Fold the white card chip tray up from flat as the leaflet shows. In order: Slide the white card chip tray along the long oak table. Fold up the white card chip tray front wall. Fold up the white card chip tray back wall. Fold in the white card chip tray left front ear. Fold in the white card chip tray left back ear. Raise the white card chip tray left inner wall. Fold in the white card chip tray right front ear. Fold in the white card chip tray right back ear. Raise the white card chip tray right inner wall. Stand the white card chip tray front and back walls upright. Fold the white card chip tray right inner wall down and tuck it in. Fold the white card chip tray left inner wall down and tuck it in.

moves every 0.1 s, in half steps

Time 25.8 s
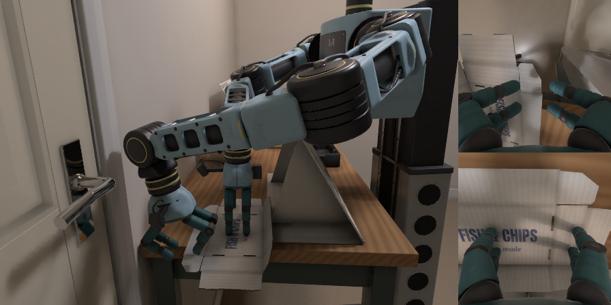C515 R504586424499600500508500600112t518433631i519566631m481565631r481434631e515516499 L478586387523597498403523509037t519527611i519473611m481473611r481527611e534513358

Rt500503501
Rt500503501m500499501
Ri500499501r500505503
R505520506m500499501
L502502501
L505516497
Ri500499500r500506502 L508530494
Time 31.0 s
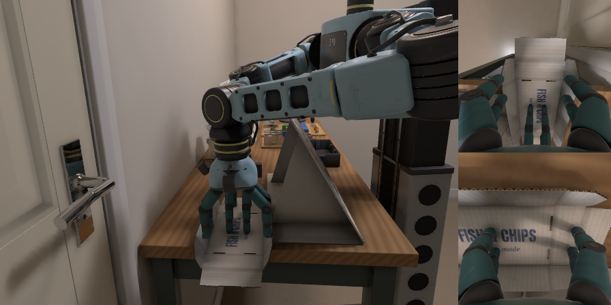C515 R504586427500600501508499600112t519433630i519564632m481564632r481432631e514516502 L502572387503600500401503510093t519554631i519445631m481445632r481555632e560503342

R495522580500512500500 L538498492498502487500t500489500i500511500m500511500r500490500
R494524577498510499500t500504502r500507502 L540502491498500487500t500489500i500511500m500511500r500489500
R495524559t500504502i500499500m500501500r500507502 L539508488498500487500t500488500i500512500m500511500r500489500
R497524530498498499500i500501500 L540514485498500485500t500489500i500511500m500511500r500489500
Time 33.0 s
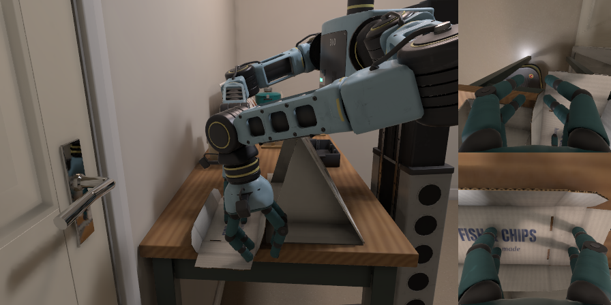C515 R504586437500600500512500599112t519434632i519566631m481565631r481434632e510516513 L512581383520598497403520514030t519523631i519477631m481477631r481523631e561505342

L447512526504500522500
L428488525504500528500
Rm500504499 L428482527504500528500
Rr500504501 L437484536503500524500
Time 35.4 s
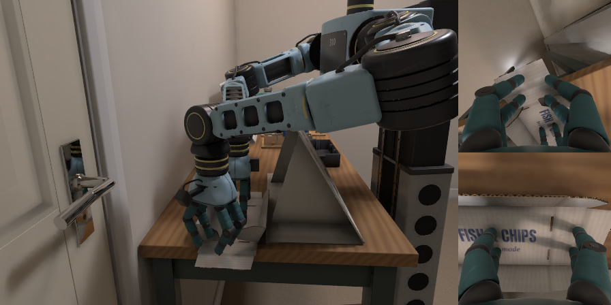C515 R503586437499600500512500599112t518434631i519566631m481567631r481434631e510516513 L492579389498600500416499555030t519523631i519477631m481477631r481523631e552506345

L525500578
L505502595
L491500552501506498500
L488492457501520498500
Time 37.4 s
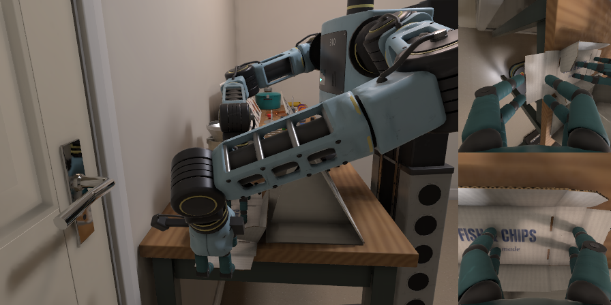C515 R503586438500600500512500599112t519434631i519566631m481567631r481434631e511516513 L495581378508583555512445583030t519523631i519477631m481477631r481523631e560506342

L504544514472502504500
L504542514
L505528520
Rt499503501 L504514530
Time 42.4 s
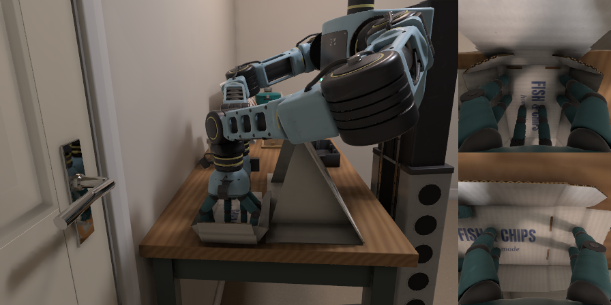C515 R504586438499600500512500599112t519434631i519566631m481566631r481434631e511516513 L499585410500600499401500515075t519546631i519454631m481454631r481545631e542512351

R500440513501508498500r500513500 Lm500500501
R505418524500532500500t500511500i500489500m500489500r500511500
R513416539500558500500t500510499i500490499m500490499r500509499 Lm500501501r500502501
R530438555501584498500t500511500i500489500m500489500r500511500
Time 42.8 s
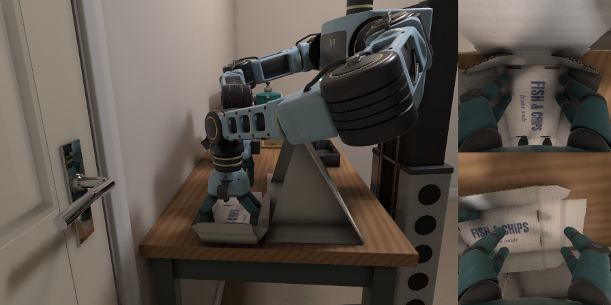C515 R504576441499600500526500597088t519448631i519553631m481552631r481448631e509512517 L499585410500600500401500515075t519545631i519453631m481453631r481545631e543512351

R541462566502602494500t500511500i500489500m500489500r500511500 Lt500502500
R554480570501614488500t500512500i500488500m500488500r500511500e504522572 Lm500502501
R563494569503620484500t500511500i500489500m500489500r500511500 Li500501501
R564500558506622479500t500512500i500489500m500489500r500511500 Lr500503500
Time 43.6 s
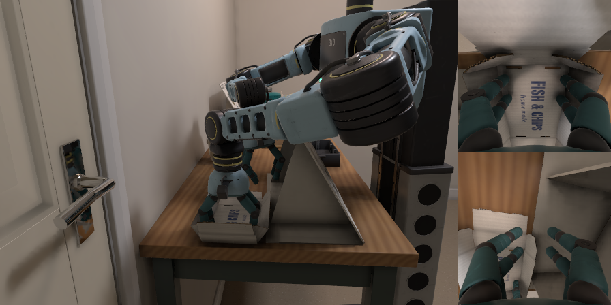C515 R522574458516599497599484498036t519475631i519527631m481527632r481473632e511520536 L499585410501600500401501515076t519546631i519454631m481454631r481545631e543512351

R520574495508540488500t500507498i500490497m500489497r500511497 Lr500504501
R486560492504516501500t500518493i500473489m500472489r500529489 Li500502500
R451530496504506516500t500499500i500499500m500499500r500501500 Lt500499500m500503500
R428500498503502526500t500494502m500507502
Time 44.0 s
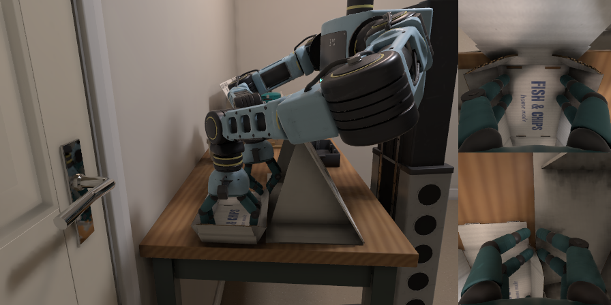C515 R520583457515599499598485486014t519483629i519513628m481514628r481487628e513524535 L499585410500600500401500515076t519546631i519454631m481454631r481545631e543512351

R421486498504500528500m500514505r500485505 Lr500504500
R428484489503500526500i500507502m500510502r500493502
R440488478503500520500m500506501
R453492461
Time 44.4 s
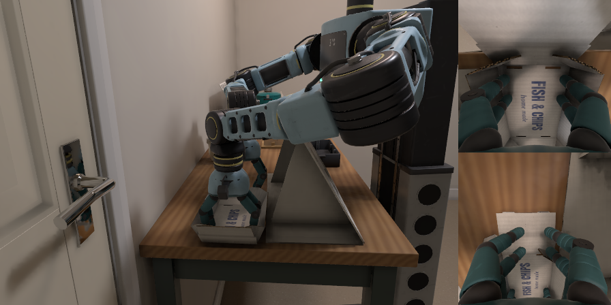C515 R508580455502600500599498486030t519477631i519523631m481527632r481477631e511520532 L499585410500600500401500515075t519546631i519454631m481454631r481546631e543512351

R468496445
R486500421m500499500
R499500416m500498500
R505494489m500497500
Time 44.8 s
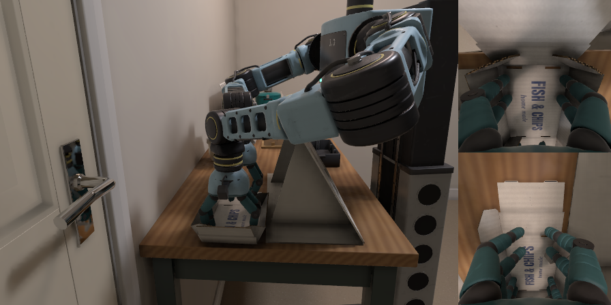C515 R505580443501600501599499486030t519477631i519523631m481526632r481477631e511519520 L499585410500600500401500515075t519546631i519454631m481454631r481546631e543512351

R503484576499496504500m500497500
R491472616501484511500 Li500501501r500504500
R472464609503468520500
R426474581509452526500m500499499 Lm500503501
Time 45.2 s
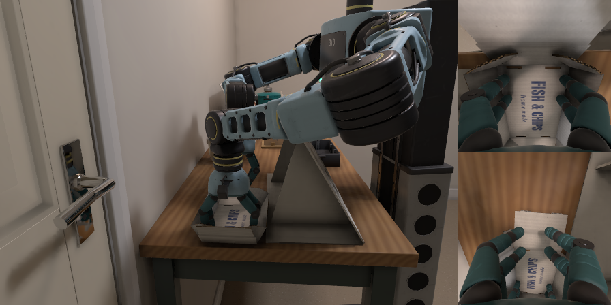C515 R503576459493600501600507497030t519477631i519523631m481524632r481477631e510517533 L499585410500600500401500515075t519546631i519454631m481454631r481545631e543512351

R384494562512444529500
R391532539512446524500
R430562519510454515500
R492556498504470499500 Lt500500501
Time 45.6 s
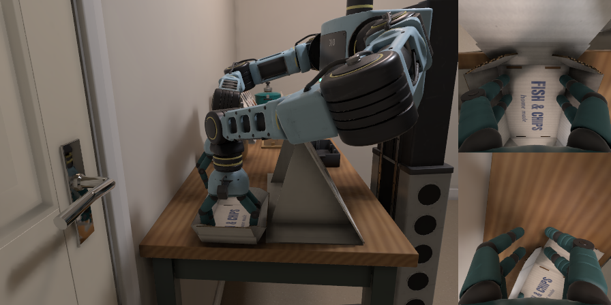C515 R488581465482598503595517525030t519477631i519523631m481523631r481477631e510513538 L499585410500600500401501515075t519546631i519454631m481454631r481545631e543512351

R541530483500484485500 Lr500505501
R566504480497494476500
R573490480497498474500
R564486473497500476500 Lr500503500
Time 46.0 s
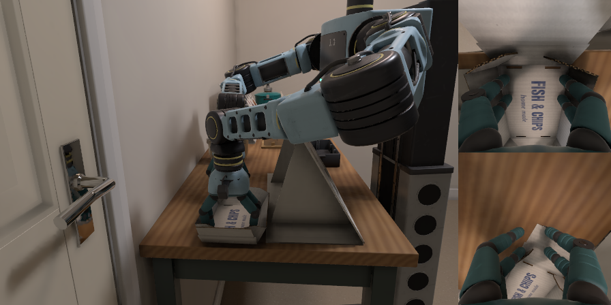C515 R498582462493600501595506529030t519477631i519523631m481523631r481476631e510516537 L499585410500600500401500515075t519546632i519454631m481454631r481547632e543512351

R551488461497500480500 Lt500498500i500505500m500506500r500497500
R533494445 Lt500493500i500512500m500513500r500489500
R515500434 Lt500488499i500520499m500520499r500481499
R491504416r500501499 Li500519499m500519499r500482499
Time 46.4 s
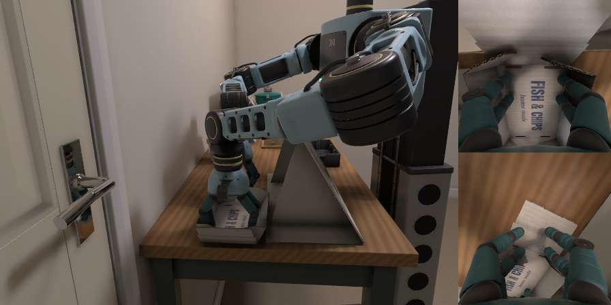C515 R503581453500600501596500529030t519477631i519523631m481523631r481477631e510517530 L499585410500600500401500515064t519540631i519460631m481460631r481542631e543512351

R476504418500498500500 Lt500494500i500511500m500511500r500488500
R492494493500486500500 Lt500502500i500502500m500502500r500495500
R517484578496470501500 Lt500504501i500498501m500498501r500499501
R527480606482448505500 Lt500505501i500496501m500496501r500501501
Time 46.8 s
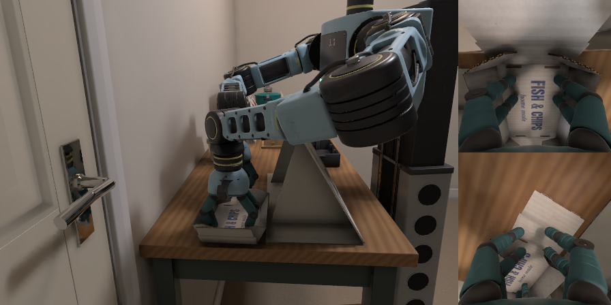C515 R501580450500600501594500535030t519477631i519523631m481523631r481478630e509517526 L499585410500600500401500515056t519537631i519464631m481464630r481539631e542512351

R525482585466430511500 Lt500506501i500495501m500495501r500502501
R519486556456420516500 Lt500507500i500494501m500494501r500503500
R517490542451414523500 Lm500493501r500504500
R517502542452414530500 Li500493501r500505500
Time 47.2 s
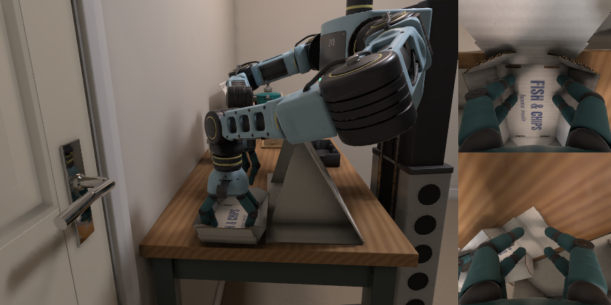C515 R505578462495597474566522572030t519477631i519523631m481523631r481477630e514516550 L498585411500600500401500515063t519542631i519463631m481463631r481538631e543512351

R517512542452416536500e568500622 Lt500503500i500493500
R512520531452418544500e569500606 Lm500493500
R509520519453426547500 Lr500506500
R504514509467448536500
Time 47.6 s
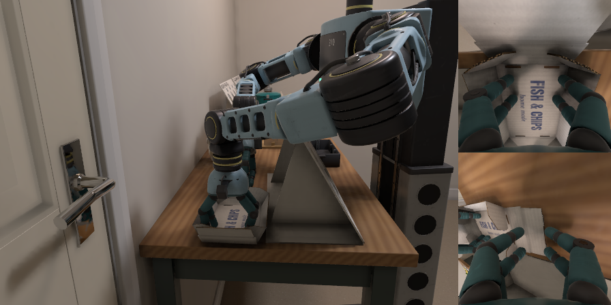C515 R507580466492584447521553582030t519477631i519523631m481523631r481477630e524516567 L498585411500600500401500515066t519543631i519461631m481463630r481538631e543512351

hold
R500504500493488508500 Lm500492501
Li500495501
Lr500505501
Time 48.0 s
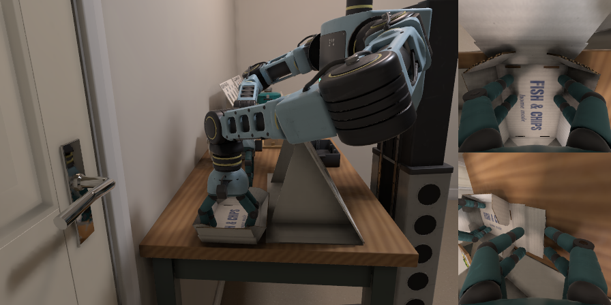C515 R507581467491581442511559580030t519477631i519523631m481523631r481477630e527516571 L498585411500600499401500515066t519543631i519460631m481463631r481541631e543512351

Lt500502500
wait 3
R501500496 Lt500501500i500493500m500490500r500506500
Li500492500m500489500r500507500
Li500491500m500487500r500508500
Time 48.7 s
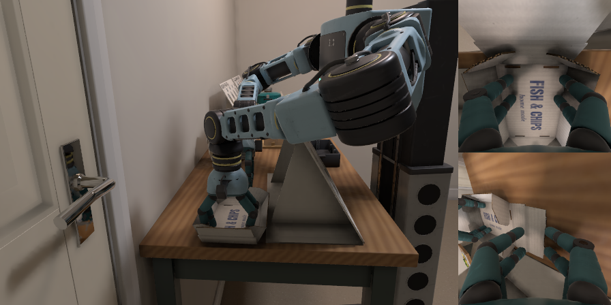C515 R507581467491581442511558580030t519477631i519523631m481523631r481477630e527516571 L498585411500600500401500515069t519545631i519460631m481459631r481541631e543512351

Li500490500m500489500r500509500
Li500488500m500492500r500510500
Li500487500m500498500r500511500
Li500485500m500503500r500511500
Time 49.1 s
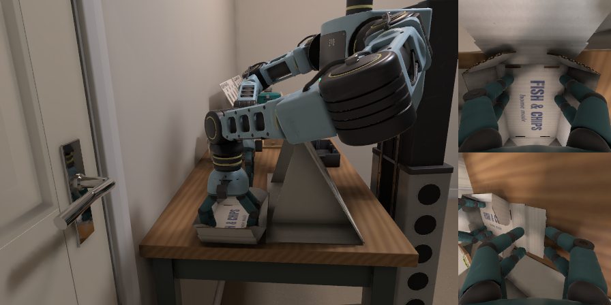C515 R507581466491581442511558580030t519477631i519523631m481523631r481477630e527516571 L498585411500600499401500515069t519546631i519461631m481449631r481542631e543512351

R501504498 Li500484500m500505500r500512500
R503510497498502499500 Li500483499
R504514495 Li500482499r500509500
R502516492 Li500483499m500502500
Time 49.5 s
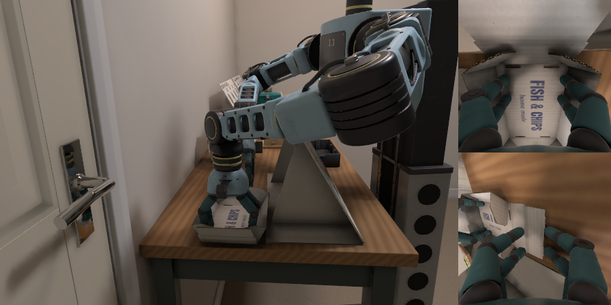C515 R508582466491581442512559580030t519477631i519523631m481523631r481477630e527517570 L499585411500600499401500516080t519547631i519450631m481453631r481548631e543512351

R500512485 Li500495500r500507500
R498510479 Li500503501m500501501r500506500
R497506474m500502501r500499501 Li500504500r500505499
R497504474 Lt500498500i500505500
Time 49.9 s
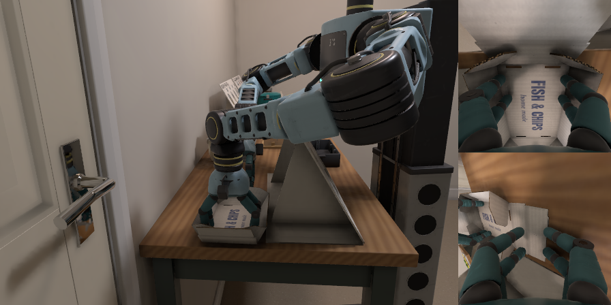C515 R508583465491581442512559580028t519477631i519521630m481521630r481477630e526518569 L499585411500600500401500516083t519547631i519448631m481454630r481548631e543512351

R497504474500500500500i500503502m500502502 Li500506500m500501501r500504499
R497504476m500501502 L501516498500500500500i500506500r500503500
R497504480 Li500505500
R499504483i500498501 Lt500497501i500505500m500501502r500502500
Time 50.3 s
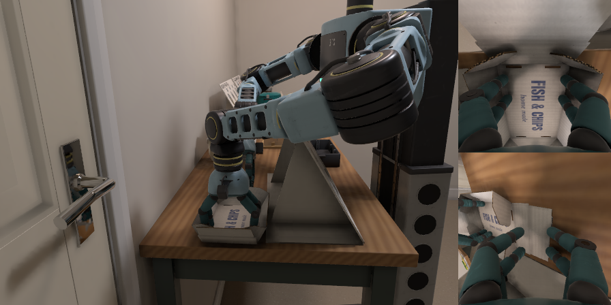C515 R507582463491582443512557581033t519477631i519526631m481526631r481476631e525518567 L499585411500600499401500516079t519547631i519452631m481454630r481548631e543512351

R498502485i500497500m500496501
R498500485i500495500 Li500504501r500501500
R498496487m500493500 Li500500501
R498486485i500493499 Lm500502501r500501500
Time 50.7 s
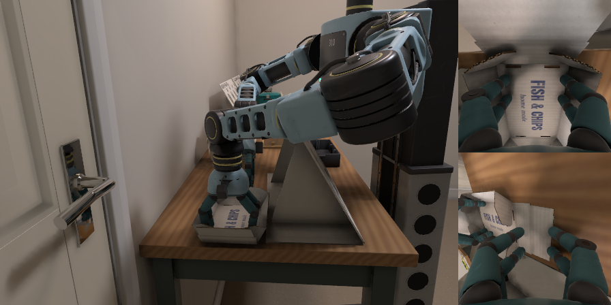C515 R507581463491582443512557581036t519477631i519529632m481529632r481476631e524518567 L499585411500600499401501516074t519546631i519456631m481453631r481548631e543512351

R496478484i500491499m500490499 Lt500497500i500498500
R497470480i500489498m500488498 Lr500501500
R497468476i500487497m500486497 Li500498500m500503501r500501500
R499470468i500486497m500485497 Li500498500r500500501
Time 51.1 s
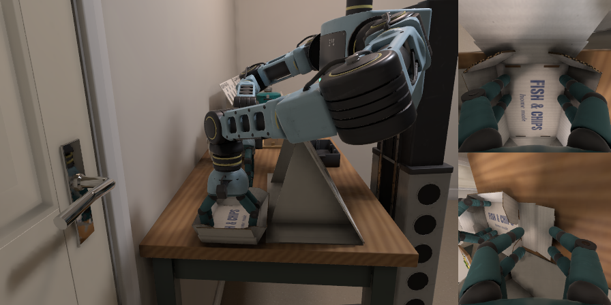C515 R507577462491582443512557581036t519477631i519529632m481530633r481476631e524516566 L498585411501600499401501516074t519545631i519455631m481453631r481547631e543512351

R501482482500500500500i500485497m500484497 Lt499498501r500500501
R505498512504500499500i500486497m500485497e502488507 Lm500504501r500499500
R507520531509500498500
R506538535513500498500i500499499m500497499 Lt499499501m500505501
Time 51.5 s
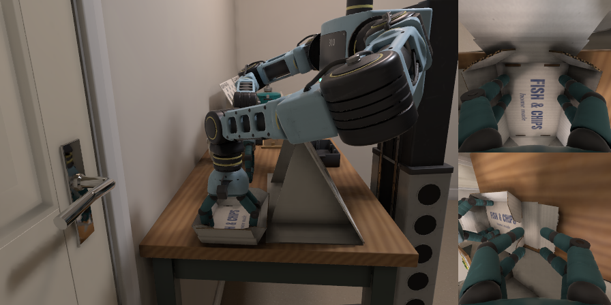C515 R507576462491583445512555582022t519477631i519515629m481515630r481476631e523515567 L499585410500600500401500515075t518545631i519454631m481453631r481547631e543512351

R505544524515500498500i500506501m500506501 Lr500499500
R501540511515500498500i500508502m500508502 Lt500500501
R500528500513500498500i500507502m500508502 Lm500506501
Lt499500500i500501500
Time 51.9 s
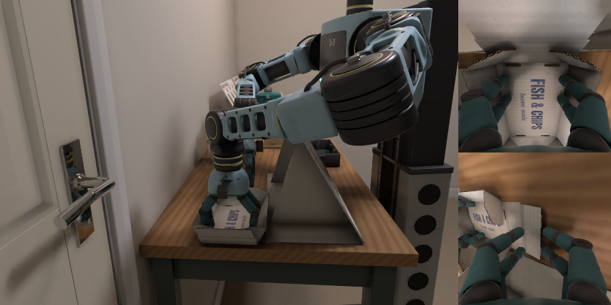C515 R508582465493587452513549586028t519477631i519521631m481521631r481476631e523516565 L499585410500600500401500515075t518545632i519454631m481453631r481546631e543512351

Lt500500499
Rm500501500
Lm500506501
Lr500499500
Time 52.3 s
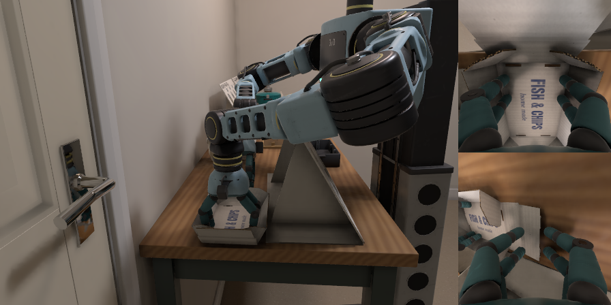C515 R508583465493588454513547587029t519477631i519522631m481522631r481476631e522516565 L499585410501600500401501515075t518545631i519454631m481453631r481547631e543512351

hold
Ri500502500m500502500 Lt500500501m500507500
hold
R500502500 Lt500501501
Lm500507501r500498501
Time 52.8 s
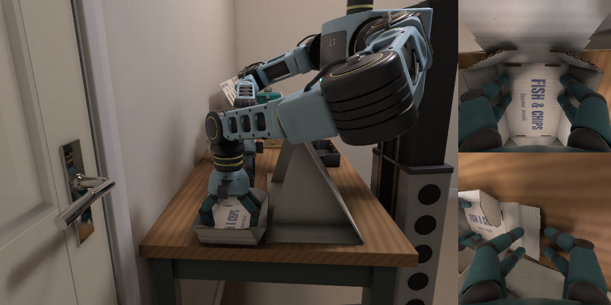C515 R508583465493588454513547587030t519477631i519523631m481523631r481476631e522516564 L499585410500600499401500515075t519546631i519454631m481454631r481547631e543512351

hold
Lm500507501
hold
Ri500502500
R498502499498500501500i500503501 Lm500508501
R500500500487500502500 Lr500497500
R499500502474500505500m500502501 Li500501501
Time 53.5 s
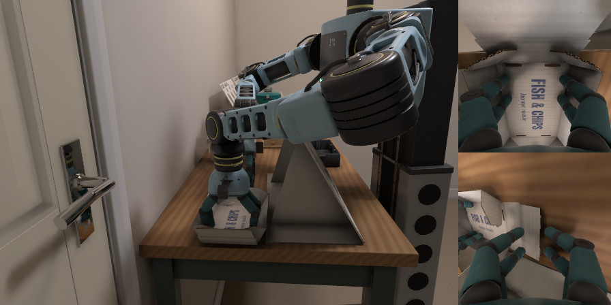C515 R508583465492587452513549586030t519477631i519523631m481523631r481476631e523516565 L499585410500600500401500515075t519546631i519454631m481454631r481547631e543512351

R499502504465500504500
R499504504465500504500
R499506498474500505500
R499506489
